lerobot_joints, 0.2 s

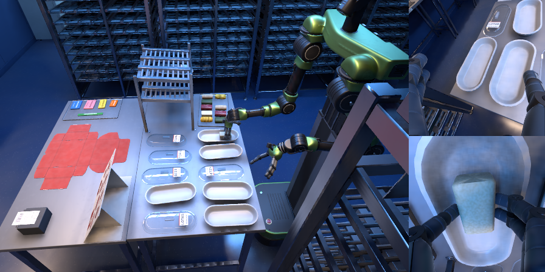R joints -5 -1 88 -39 -86 -78, 484 -251 44, 14 2 -99, 1 100 2, 43, tips 0 -30 145, 12 30 146, -12 30 146. L joints -6 -43 141 10 -45 81, 380 249 264, 73 46 -51, 32 -88 -35, 126, tips 0 75 145, 12 -74 147, -12 -74 147. Torso joints 773. Base. Camera 720 1053 1289, -4 -72 -69, -100 6 0
{"right_j1.pos": -5.4, "right_j2.pos": -0.6, "right_j3.pos": 88.2, "right_j4.pos": -39.4, "right_j5.pos": -85.7, "right_j6.pos": -78.4, "right_grip.pos": 34, "right_thumb_x.pos": 0.0, "right_thumb_y.pos": -30.4, "right_thumb_z.pos": 144.8, "right_index_x.pos": 11.5, "right_index_y.pos": 29.7, "right_index_z.pos": 146.3, "right_middle_x.pos": -11.5, "right_middle_y.pos": 29.8, "right_middle_z.pos": 146.3, "left_j1.pos": -6.2, "left_j2.pos": -43.5, "left_j3.pos": 140.6, "left_j4.pos": 10.5, "left_j5.pos": -45.5, "left_j6.pos": 81.2, "left_grip.pos": 100, "left_thumb_x.pos": 0.0, "left_thumb_y.pos": 75.2, "left_thumb_z.pos": 145.4, "left_index_x.pos": 11.5, "left_index_y.pos": -74.1, "left_index_z.pos": 146.5, "left_middle_x.pos": -11.5, "left_middle_y.pos": -74.1, "left_middle_z.pos": 146.5, "t1.pos": 772.7, "forward.pos": 0.0, "left.pos": 0.0, "turn_left.pos": 0.0}

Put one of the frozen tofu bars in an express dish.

{"right_j1.pos": -5.4, "right_j2.pos": -0.6, "right_j3.pos": 87.5, "right_j4.pos": -39.4, "right_j5.pos": -85.1, "right_j6.pos": -77.9, "right_grip.pos": 23, "right_thumb_x.pos": 0.0, "right_thumb_y.pos": -25.9, "right_thumb_z.pos": 144.0, "right_index_x.pos": 11.5, "right_index_y.pos": 25.7, "right_index_z.pos": 145.6, "right_middle_x.pos": -11.5, "right_middle_y.pos": 25.8, "right_middle_z.pos": 145.6, "left_j1.pos": -6.2, "left_j2.pos": -43.5, "left_j3.pos": 140.5, "left_j4.pos": 10.5, "left_j5.pos": -45.5, "left_j6.pos": 81.2, "left_grip.pos": 100, "left_thumb_x.pos": 0.0, "left_thumb_y.pos": 75.2, "left_thumb_z.pos": 145.4, "left_index_x.pos": 11.5, "left_index_y.pos": -74.1, "left_index_z.pos": 146.5, "left_middle_x.pos": -11.5, "left_middle_y.pos": -74.1, "left_middle_z.pos": 146.5, "t1.pos": 772.8, "forward.pos": -0.1, "left.pos": -0.1, "turn_left.pos": 0.0}
